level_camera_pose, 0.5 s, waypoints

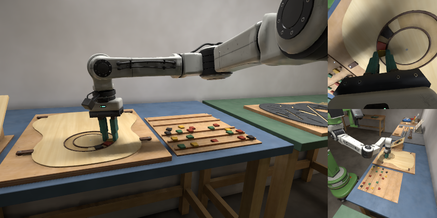R -163 271 624, 10 99 0, -99 10 6, 22. Base. Camera 295, 1 27 96, 100 -4 0
R459568406510599500401510506022 B500500500

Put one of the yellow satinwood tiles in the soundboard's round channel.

R459568403510599497403510523012
